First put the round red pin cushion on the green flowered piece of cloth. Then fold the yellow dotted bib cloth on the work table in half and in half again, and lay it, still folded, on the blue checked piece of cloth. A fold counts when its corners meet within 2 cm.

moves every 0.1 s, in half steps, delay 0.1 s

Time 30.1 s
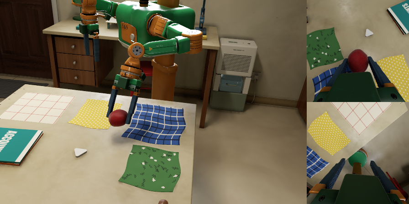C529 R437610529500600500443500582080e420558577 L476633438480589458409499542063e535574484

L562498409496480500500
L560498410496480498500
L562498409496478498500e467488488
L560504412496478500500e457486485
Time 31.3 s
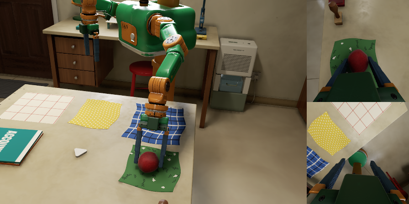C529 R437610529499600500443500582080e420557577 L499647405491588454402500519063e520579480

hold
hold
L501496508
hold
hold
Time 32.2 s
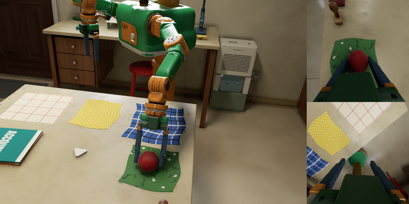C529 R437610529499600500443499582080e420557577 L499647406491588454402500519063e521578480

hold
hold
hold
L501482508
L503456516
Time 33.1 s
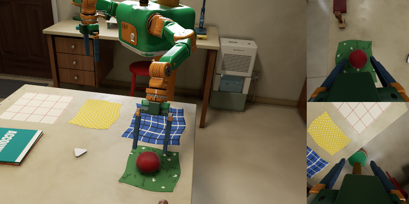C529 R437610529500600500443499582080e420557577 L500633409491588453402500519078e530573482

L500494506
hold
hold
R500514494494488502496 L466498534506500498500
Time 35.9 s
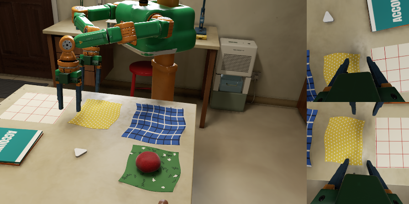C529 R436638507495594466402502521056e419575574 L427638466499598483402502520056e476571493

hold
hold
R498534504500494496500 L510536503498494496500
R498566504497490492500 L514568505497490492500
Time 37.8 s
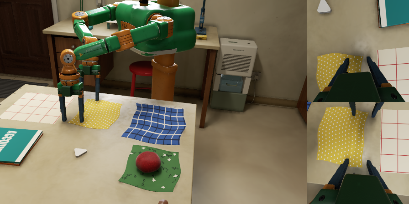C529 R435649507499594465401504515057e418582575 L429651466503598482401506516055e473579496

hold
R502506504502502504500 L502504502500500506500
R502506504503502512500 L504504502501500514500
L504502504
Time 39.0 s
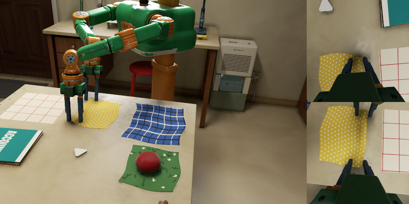C529 R438649507497594465401502515025e420582573 L431651466502598482401505516025e478578492

R514504499502500496490 L516502499500500496490
R514504499502500498490 L516502499500500496490
R514504501500500500493 L514502499500500498493
R514504501500500500493 L514500499500500500493
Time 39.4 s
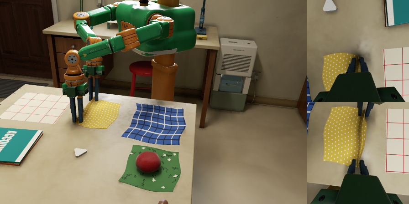C529 R441649507499594466401505516005e421582572 L434651465504598482402507516005e479577491

R512504499 L514502499500500500495
R510504499
hold
hold
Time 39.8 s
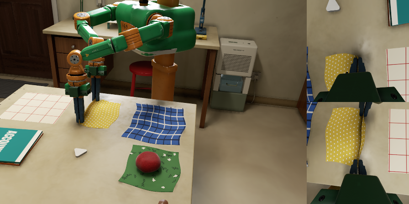C529 R442649506499594466401504516005e421582571 L436650465504598482402507516002e481576489

hold
R510476499500500504500 L510472499501500508500
R522450496501500508500 L522446496503500514500e554454468
R538446493503500508500 L542444493503500510500
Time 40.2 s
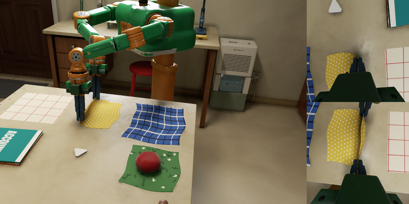C529 R444644505496594466401502516003e422579570 L438645464498598482401501516002e488571486

R547458491 L552456492
R532478494 L534476496
hold
hold
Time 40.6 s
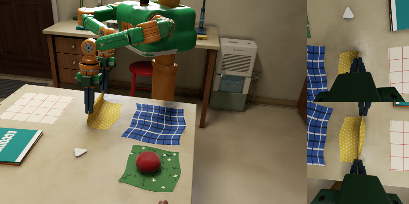C529 R451638504494594467401500516003e426575566 L445639463497598483401500516002e495567483

hold
L502498502
R506502502 L508500499
R520516493 L521516490
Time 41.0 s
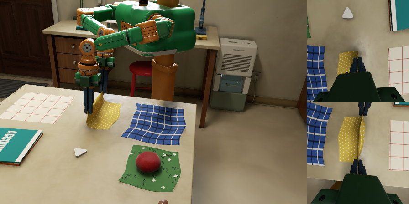C529 R451639504495594467401500516003e427576566 L445639462498598483401500516002e496567483

R535532486 L535534484
R533538486 L535540486
R522536492 L524538492
R510520501 L510522499
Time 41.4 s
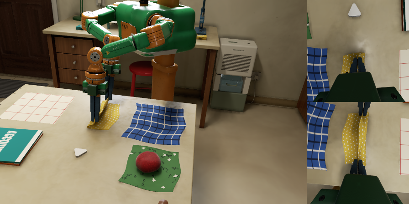C529 R457647501494594467401499516003e432580562 L452647459497599483401500516002e500571481

R502506504498500498500
hold
hold
hold
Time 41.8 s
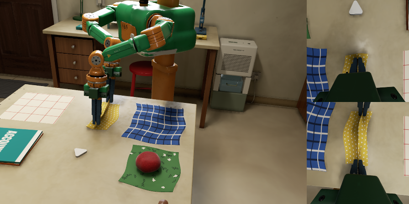C529 R457647501495594466401500516003e432581562 L452648459498598483401501516002e501571481

hold
hold
R502498502
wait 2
R500500504
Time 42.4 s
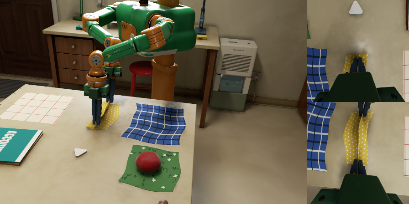C529 R458647501495594466401500516003e433581562 L452648459498598483401500516002e501571481

hold
R502500504500500500523 L504498502500500500524
R506498502 L506498502
R510496501500500500540 L510496501500500500540
R512494501500500500525 L514494501500500500527
R512480501 L522480498
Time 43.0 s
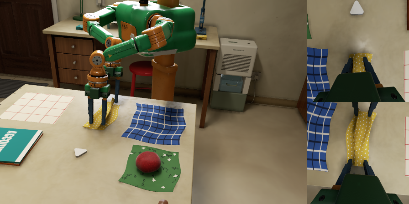C529 R459647500495594466401500516050e434580562 L453648459498599483401500516050e503571481

R512458501 L534458498
R499444514500502500500 L530448502500508500500
R474442536502504500500 L513456507502522498500
R454452557504508500500 L497472510504538496506
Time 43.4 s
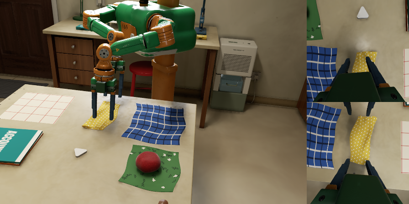C529 R460637502495594467401500517050e430574564 L459639458496599483402500521050e510568480

R449466574504512498503 L493488509504552494500e492496501
R450474584506514498500 L495498508504560494504e494498500
R452476586508516499500 L497500510504560496500e496500500
R454476587508516499500 L497500510504560496504e492502501
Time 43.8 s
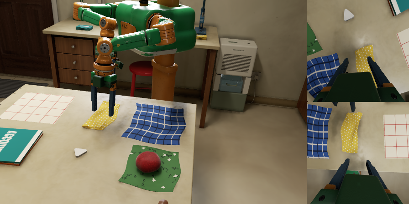C529 R448629518493595469403502526053e417568576 L457637460495599489418502558060e509567480

R454476587508516499500 L495500508504562496500e488504501
R452476586510516499504 L493502511504562496504e486506501
R452476586510514497500 L495502510504560496500e482504501
R452476588508514497500 L495502510504560496504
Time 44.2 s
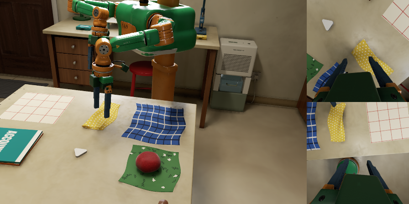C529 R438623536491596474407501537057e409565593 L456637462495600496454502589068e507568480

R452476588508516499500 L495502510504562496500
R454476585510516499503 L497502510502562496504
R454476585510516499500 L497502508502560496500
R465482567508512499500 L498502506502546498500
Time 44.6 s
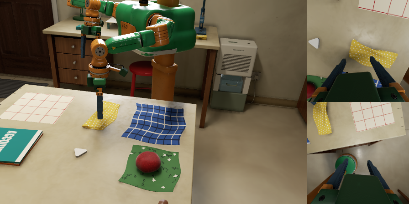C529 R427617554490597479412501547060e407564613 L455638463499600501499499600076e503569481

R484494533 L498500504502522500500
hold
hold
L502500502
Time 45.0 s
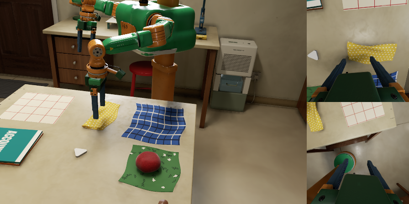C529 R423616560490598482413500550060e408564616 L454638464500600503515497599076e502570481

R500500504 L494510500500506500500
L481528493504516500500
L479542491506516500500
R500500502 L486548495502508500500
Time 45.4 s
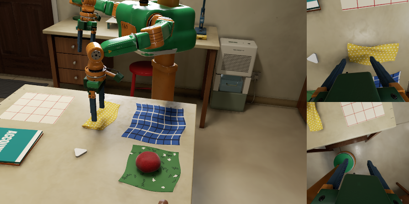C529 R423616560490598482413500550060e408564616 L452643463501600506522494597076e496574482

L494540496
L500526500
L502514502
hold
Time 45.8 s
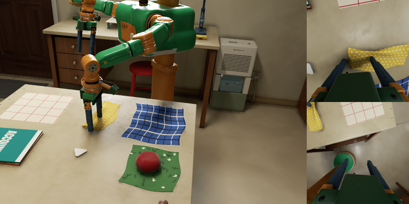C529 R423616560490598482413500550060e408564616 L451651462501600506524494597076e494577483

hold
hold
L502504502494500502500
L502504502486500503500
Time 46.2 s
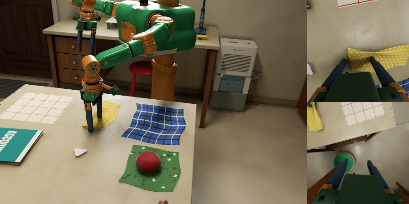C529 R423616560490598482414500550060e408564616 L451651462501600505524495597076e495577482

Le510488497
hold
L502502502500500500500
hold
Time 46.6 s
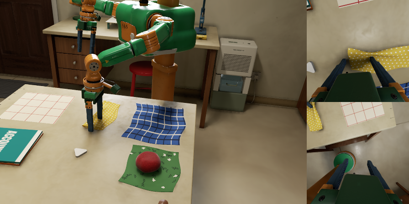C529 R423616560490598482414500550060e408564616 L451651462500600499524501597076e496576482

hold
L505506508502500500485
L505510516504500500470
L507508518
L507508516500500500490
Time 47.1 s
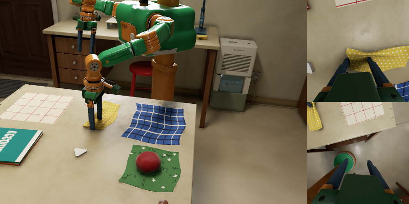C529 R423616561490598482413500550060e408564616 L451651464500600501524499597046e497576482

L505510516502500500490
L507510516502500500490
L507508518500500498490
L507508518500500498490
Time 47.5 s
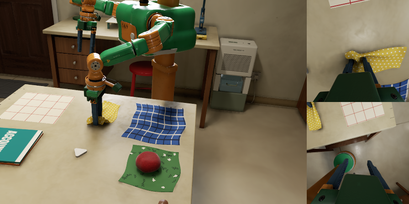C529 R423616561490598482414500550060e408564616 L452651468500600502524498597024e499575481

L507508520500500500490
L507508518500500500491
L507510512502500500492
L504510506502500500493
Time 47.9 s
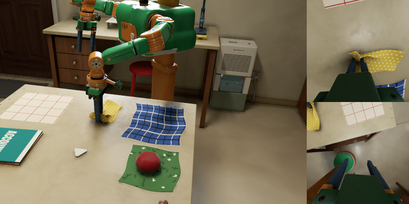C529 R423616560490598482413500550060e408564616 L453651471500600501524499597012e500574481

L504510504502500500494
L502510504500500500495
L502510504500500500495e496498502
hold
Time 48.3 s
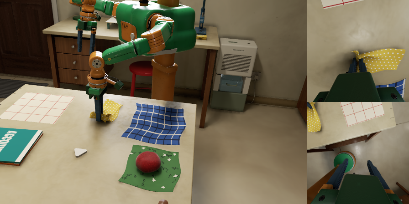C529 R423616560490598482413500550060e408564616 L453651471500600501525499597007e500574481

hold
L507482508
L509454515498500500500
L514440525
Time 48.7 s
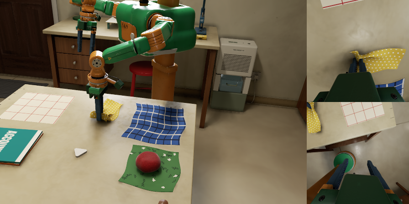C529 R423616560490598482414500550060e408564616 L453648472500600501525499597006e503571480

L521444537
L525458548
L526474552500500498500
L516488533
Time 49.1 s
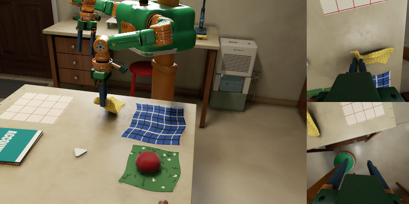C529 R423616560490598482413500550060e408564616 L457637480499600499524501597006e509567480

L507498512
L502500504
hold
R504502496498500500494 L502500500
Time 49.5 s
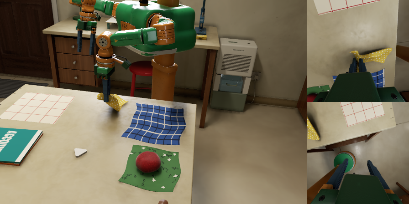C529 R423616560490598482413500550060e408564616 L458636483500600500524500597006e509567480

R517510459488494505500 L495504492500496500500
R530520420479486510493 L491510483500494500500
R537524401475484510500e497508428 L488516477500494500500
R541522397472484508495 L488516477500494500500
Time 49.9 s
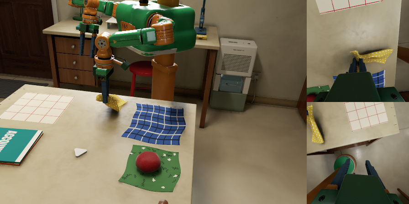C529 R427619548487595472410501544049e407565605 L457638480500600500522500598006e507568480

R541520399470484508500 L488512479500492500500
R541520401469484510494 L489512481498492502500e486498503
R541520401469482510500 L489512481498494502500e486500503
R541520401470482508494 L488512479498494500500
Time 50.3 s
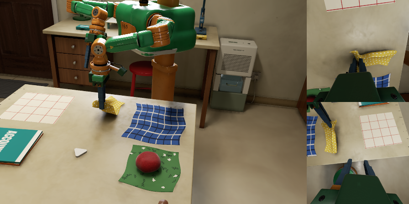C529 R436624525484586452406501533038e410570588 L454642475500600501516499599006e504569481

R539520401470484508500 L489512481498492500500
R539522403471484510500 L489514481498492502500
R542526407476486508500 L486516479
R540532411484492503500 L486518477498498500500
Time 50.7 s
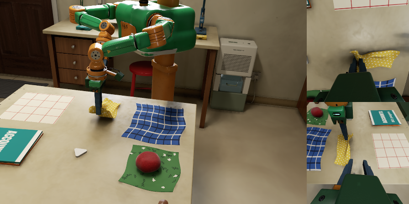C529 R445630503485575435402500522032e418579575 L452645470500600500511500599006e500571481

R538540411490496501500 L486518477498498500500
R535540421 L488518479
R521524454 L493512488
hold
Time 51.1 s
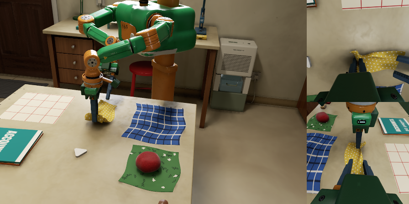C529 R453638485486571431402500520032e430585565 L449649464500600501511499599006e495574482

hold
R500498504
hold
R500504498
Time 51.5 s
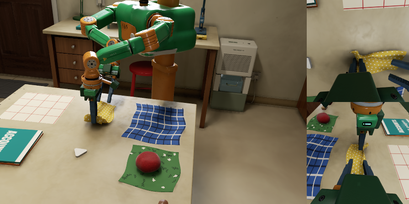C529 R453638485487571431402500519032e430585565 L449649465500600500511500599006e495574482

R495518480
R490530467
R490532475
R493530488
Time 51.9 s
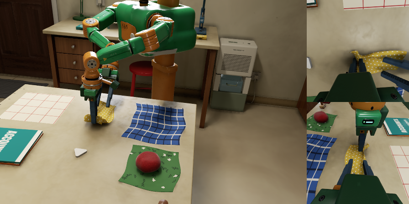C529 R452643479486571431402500519032e434588563 L449649464500600500511500599006e495574482

R496526498
R498522504
R500512504
R500504504500500500497
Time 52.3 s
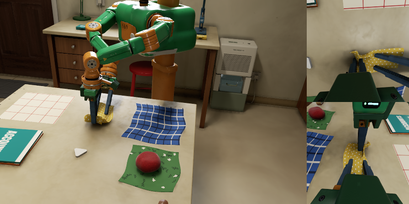C529 R451648478487570430402500519032e436591563 L449649465500600500511500599006e495574482

hold
hold
hold
hold
R500506502 L503480508
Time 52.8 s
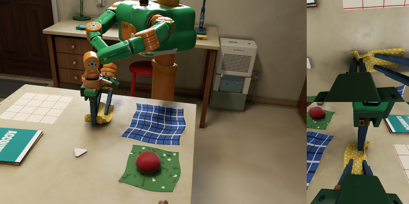C529 R451648478487570430402500519029e436591563 L449649465500600500511500599006e495574482

L503464516
R500508502 L506462524
L508466530
L510472533
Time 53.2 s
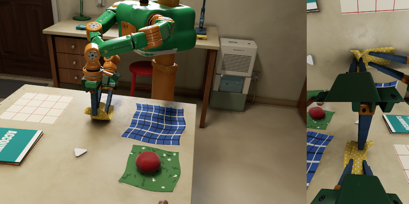C529 R451648478486570430402500519029e436591563 L450641469499600499511501599006e499570481

L511480537
L511488543
L511494543
L506496526
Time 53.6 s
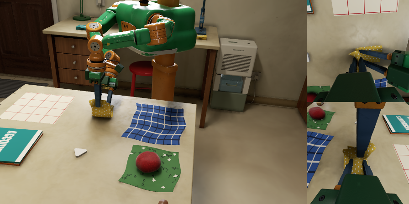C529 R451648478487570430402500519029e436591563 L452638478499600499511501599006e503568481

hold
hold
hold
R501496514 L501498508502502500500
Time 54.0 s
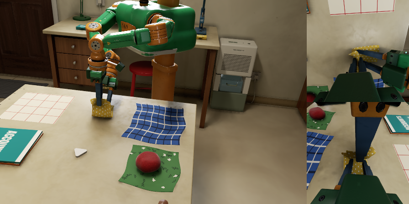C529 R451648478487570430402501519029e435591563 L452638478499600499511501599006e503568481

R504484528 L503500512e496492502
R509478539 L503504514500504498500e496492502
R512476551 L505506518500506498500
R510478559 L505508520500506500500
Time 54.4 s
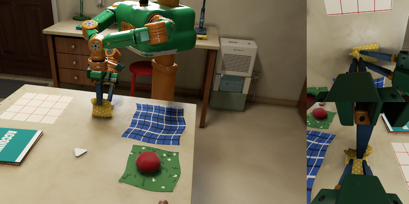C529 R453644486487570430402500519029e429588566 L452639481500600500514500599006e503567481

R508480564 L505510520500506500500
R509482568 L505512518500506500500
R507486566 L505514518500506500500
R503492540 L505510512
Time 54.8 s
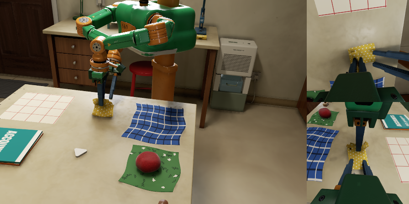C529 R454640500487570430402501519029e422587572 L453642484500600500519500598006e503568481

R501498516
hold
R500500502
hold
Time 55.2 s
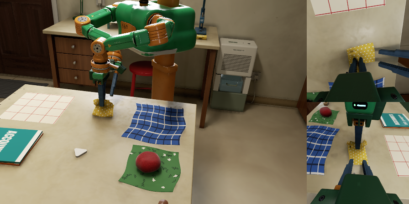C529 R454640501487570430402500519029e422586572 L454643485500600500519500598006e503568481

L500498504
hold
L498498504
hold
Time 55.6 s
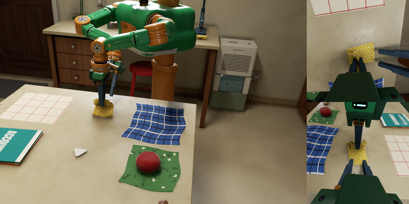C529 R454640502487570430402500519029e422586572 L453642485500600500519500598006e503568481

L500500502
hold
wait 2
R475484518 L503506508500504500500
R448468534 L505512514500506500500
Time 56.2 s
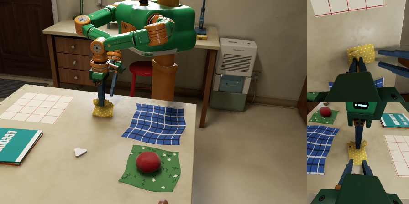C529 R452638503487571430402500519029e420585574 L454643485500600500520500598006e503568481

R438464536 L503514516
R436466533 L503516512500502500500
R434468527 L505516510
R437470522 L507516508500502500500
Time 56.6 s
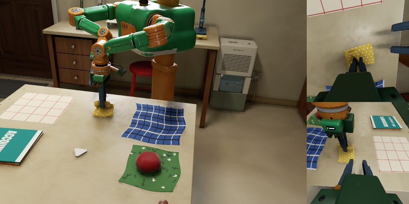C529 R438631510487571430402501519029e411578587 L454647488500600500522500597006e502570481

R463480515
R488492505
L502500502
hold
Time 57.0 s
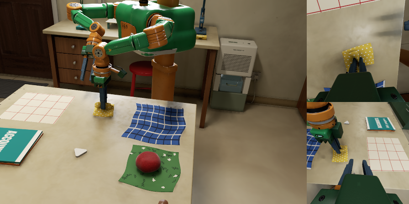C529 R433628511487571430402501519029e409575591 L454648488500600500523500597006e503570481

hold
hold
L500500502
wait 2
L502500506498500500518
L503500508498500500540
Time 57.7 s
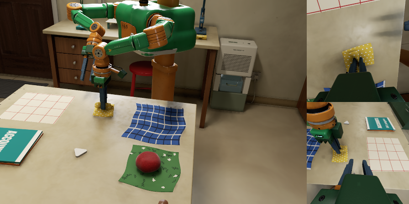C529 R433628511487571430402500519029e409575591 L454648488500600500523500597006e502570481

L503498510500500500538
L503494514500500500519
L506478526
L508460533500500500497
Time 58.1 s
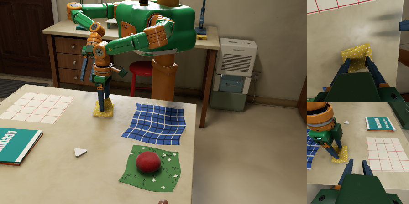C529 R433628511487571430402500519029e409575591 L455647490500600500523500597050e503569481

L507448510504498500500
L498446476508494499493
L492466440510490497500
L491488422510490497500
